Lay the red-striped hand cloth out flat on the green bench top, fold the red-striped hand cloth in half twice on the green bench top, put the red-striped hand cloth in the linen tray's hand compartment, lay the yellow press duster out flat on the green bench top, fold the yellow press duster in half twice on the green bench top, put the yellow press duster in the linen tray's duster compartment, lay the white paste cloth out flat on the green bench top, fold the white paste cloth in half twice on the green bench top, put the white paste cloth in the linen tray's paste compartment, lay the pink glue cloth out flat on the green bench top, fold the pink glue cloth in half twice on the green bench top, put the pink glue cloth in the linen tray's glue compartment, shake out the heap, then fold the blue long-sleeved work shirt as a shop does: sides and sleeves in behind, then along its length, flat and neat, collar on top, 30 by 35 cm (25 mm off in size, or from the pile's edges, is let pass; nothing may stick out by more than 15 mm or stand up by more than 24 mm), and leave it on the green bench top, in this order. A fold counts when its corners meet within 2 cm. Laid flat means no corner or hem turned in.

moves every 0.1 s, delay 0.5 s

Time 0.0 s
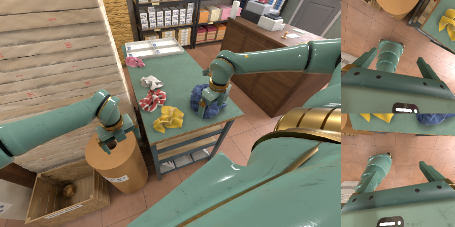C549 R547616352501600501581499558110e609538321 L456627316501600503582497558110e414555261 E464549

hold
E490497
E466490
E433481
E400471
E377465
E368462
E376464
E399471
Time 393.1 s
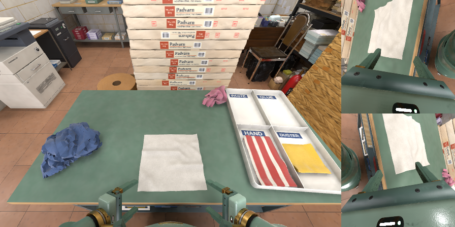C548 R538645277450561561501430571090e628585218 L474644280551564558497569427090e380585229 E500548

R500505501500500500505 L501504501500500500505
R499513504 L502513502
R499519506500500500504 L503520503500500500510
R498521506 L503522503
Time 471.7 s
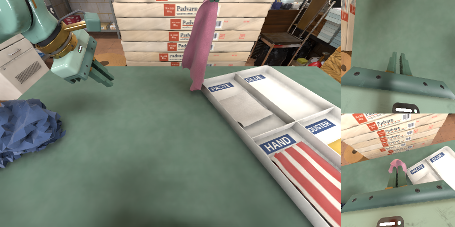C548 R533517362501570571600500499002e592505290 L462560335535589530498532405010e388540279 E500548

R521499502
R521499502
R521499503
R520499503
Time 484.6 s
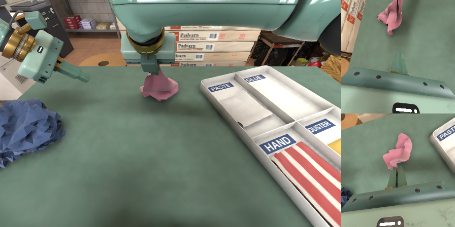C548 R493558340501585552600499499002e564512298 L443561340558577525497533406000e378548265 E500548

R505515477495500500500
R505515477495500500500
R505515477495500500500
R504515476495500500500
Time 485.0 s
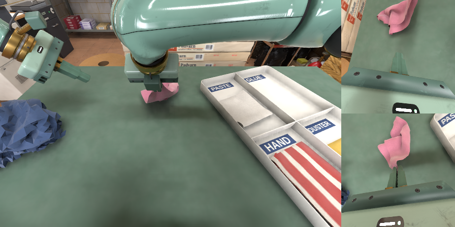C548 R495567330501589546600499499002e568514298 L443561340558577525497533406000e378548265 E500548

R504515476495500500500
R504515476495500500500
R504514476495500500500
R504512476495500500500
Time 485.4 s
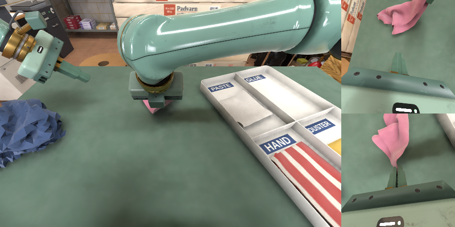C548 R497573322501592540600499499002e569514299 L443561340558577525497533406000e378548265 E500548

R503511477496500499500e499505502
R502510478496500500500
R501510478497500500500
R501509478497500500500
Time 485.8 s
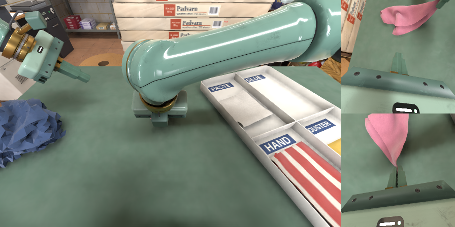C548 R499580311501594533600499499002e570516299 L443561340558577525497533406000e378548265 E500548

R501508479497499500500
R501504488
R501501496499500500500
hold
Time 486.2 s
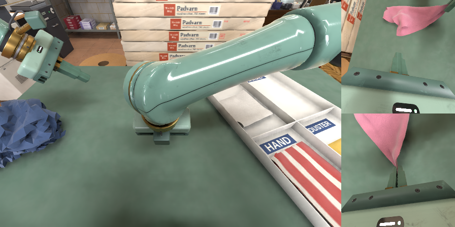C548 R500584302501596528600499499002e570517299 L443561339558577525497533406000e378547265 E500548

hold
R500499498500500500514
R500499497500500500521
R500498496
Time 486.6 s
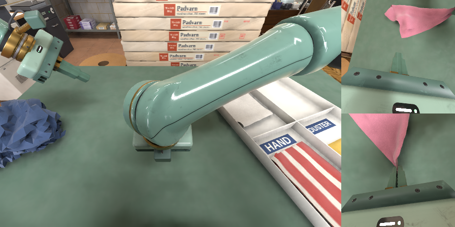C548 R500588295501597525600499499002e569517300 L443560339558577525497533406000e378547265 E500548

R500498496500500500512
R500498497
R501497497
R505488498500499500500
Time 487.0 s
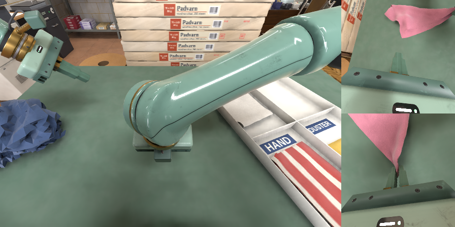C548 R500588294501597524600499499016e569517300 L443561339558577525497533406000e378547265 E500548

R510478500500498500500
R512473501500498500500
R512474501500498500500e517487493
R508483500
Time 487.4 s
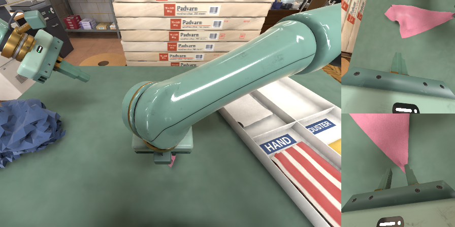C548 R500587293501597524600499499035e568516299 L443561339558577525497533406000e378547265 E500548

hold
R500499500500500499500
hold
hold
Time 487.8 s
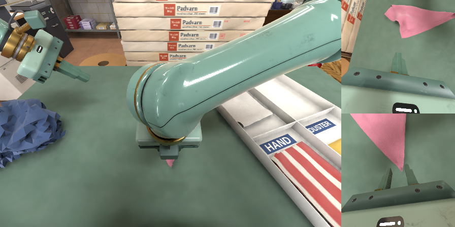C548 R504579293500597524600499501035e573511297 L443560339558577525497533406000e378547265 E500548

R518497505500498500500
R536494511500497500500
R545493514500496501500e552512489
R544493515501496500500
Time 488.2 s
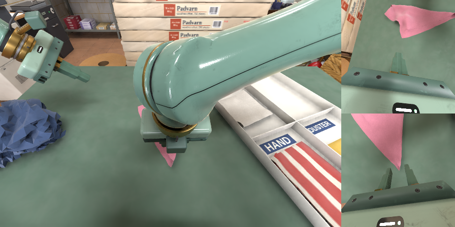C548 R506575293500597524600499502035e576509296 L443561340558577525498533406000e378548265 E500548

R543493515501496499500
R543492514500496499500
R544493513500496500500
R544494514500496500500
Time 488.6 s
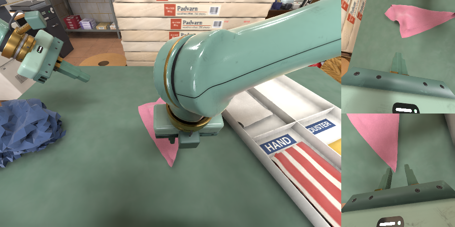C548 R515574296500597524600499505035e590512293 L443561339558577525497533406000e378548265 E500548

R544494514501496499500
R544493515501496499500
R544493515501496499500
R543494515500497500500
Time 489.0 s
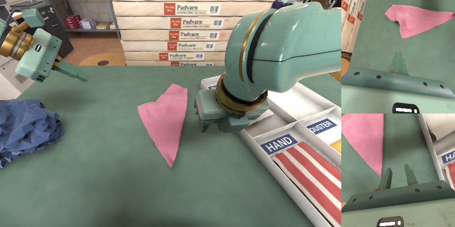C548 R531570302498597525599499511035e606515287 L443560339558577525498533406000e378547265 E500548

R544494515500497500500
R545494516501496499500
R543501515501496499500
R541510514500496499503
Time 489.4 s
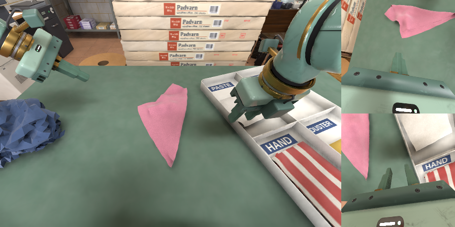C548 R552567309496597525598499518035e626523271 L443560339558577525497533406000e378547265 E500548

R540514514500496499500
R539513514500497500495
R539513514501497500500
R539513514501497499500
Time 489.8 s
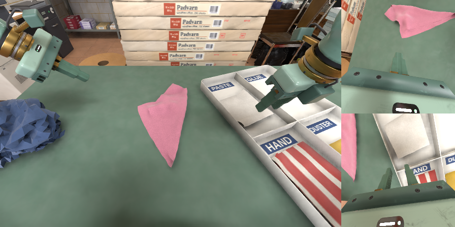C548 R568565314495597525597499523035e632527262 L443560339558577525497533406000e378547265 E500548

R539513515500496499500
R536512515500496500500
R522508510
R508502503501500499503
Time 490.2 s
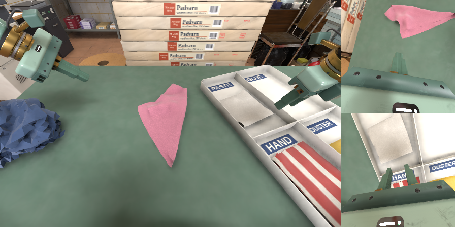C548 R588571321493597524596500529033e638534252 L443560339558577525497533406000e378547265 E500548

hold
hold
R500500500500500500496
hold
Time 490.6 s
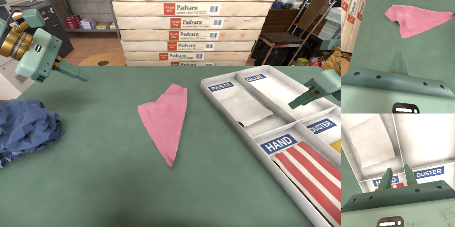C548 R602576327492597524594500534033e639536250 L443560339558577525498533406000e378547265 E500548

hold
R499499499
hold
R500501499
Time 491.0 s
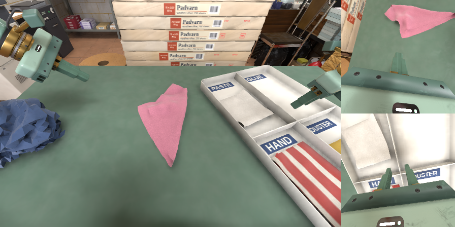C548 R604577328493597525594499534036e639537250 L443560339558577525497533406000e378547265 E500548

R500507499500500500503
R501514499500500500496
R501518498
R501518498
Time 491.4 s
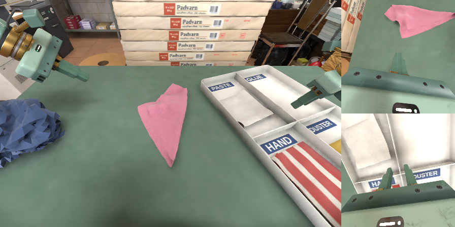C548 R604577328492597525594499534032e639537250 L443560339558577525497533406000e378547265 E500548

R499515500
R498512501
R498511502
R499511501
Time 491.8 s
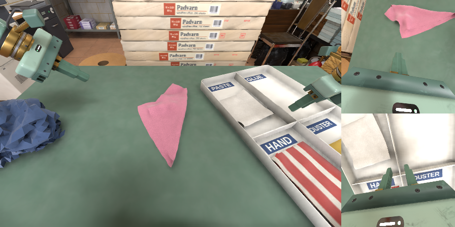C548 R604582328492597524594499534028e639538249 L443560339558577525497533406000e378547265 E500548

R499510501
R500509501
R500506500
hold
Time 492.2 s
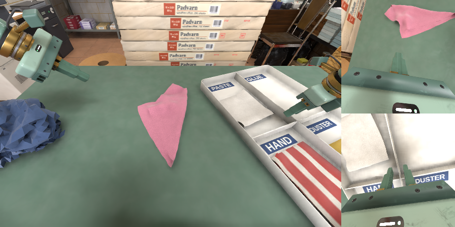C548 R604588328492597524594499534028e639539249 L443560339558577525497533406000e378547265 E500548

hold
R500499500500500500494
hold
hold
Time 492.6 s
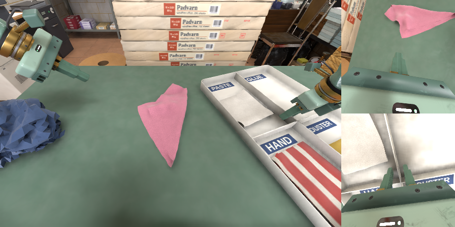C548 R603592329492597524594499534028e639540250 L443560339558577525497533406000e378547265 E500548

hold
R500499499500500500495
hold
R500500499500500500494
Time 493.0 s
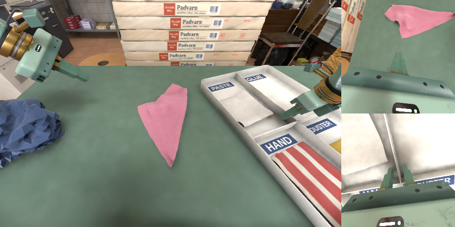C548 R603592329492597524594499534022e639540250 L443560339558577525497533406000e378547265 E500548

hold
hold
R500499500500500500497
hold
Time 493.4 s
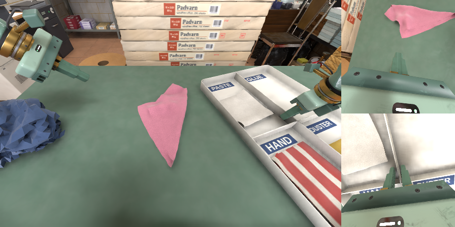C548 R603592329492597524594499534017e639540250 L443560339558577525497533406000e378547265 E500548

hold
R500499499500500500494
hold
hold
